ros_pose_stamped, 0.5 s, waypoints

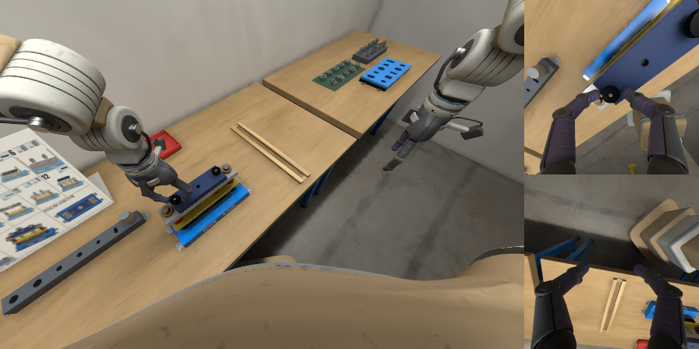R 330 -400 235, 0 0 -100, -71 71 0, 68, tips 0 -43 146, 0 42 147. L 320 183 182, 0 0 -100, -8 -100 0, 32, tips 0 24 146, 0 -24 147. Base. Head -9 56. Camera 89 -12 597, 55 -8 -83, -15 -99 0
right_pose: {position: {x: 0.3301, y: -0.4001, z: 0.2351}, orientation: {x: -0.383, y: 0.924, z: 0.002, w: 0.001}}
right_gripper: {position: 0.0678}
right_thumb: {thumb_x: 0.0000, thumb_y: -0.0425, thumb_z: 0.1456}
right_index: {index_x: 0.0000, index_y: 0.0419, index_z: 0.1465}
left_pose: {position: {x: 0.3204, y: 0.1833, z: 0.1821}, orientation: {x: -0.999, y: 0.042, z: 0.001, w: 0.001}}
left_gripper: {position: 0.0321}
left_thumb: {thumb_x: 0.0000, thumb_y: 0.0245, thumb_z: 0.1463}
left_index: {index_x: 0.0000, index_y: -0.0242, index_z: 0.1469}
base: {forward: 0.0000, left: 0.0000, turn_left: 0.000}
head: {pan: -0.152, tilt: 0.983}

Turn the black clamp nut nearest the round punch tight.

right_pose: {position: {x: 0.3301, y: -0.4000, z: 0.2352}, orientation: {x: -0.383, y: 0.924, z: 0.002, w: 0.001}}
right_gripper: {position: 0.0674}
right_thumb: {thumb_x: 0.0000, thumb_y: -0.0431, thumb_z: 0.1456}
right_index: {index_x: 0.0000, index_y: 0.0415, index_z: 0.1465}
left_pose: {position: {x: 0.3201, y: 0.1845, z: 0.1827}, orientation: {x: -0.999, y: 0.046, z: 0.002, w: 0.001}}
left_gripper: {position: 0.0068}
left_thumb: {thumb_x: 0.0000, thumb_y: -0.0030, thumb_z: 0.1345}
left_index: {index_x: 0.0000, index_y: 0.0135, index_z: 0.1280}
base: {forward: -0.0001, left: -0.0001, turn_left: 0.000}
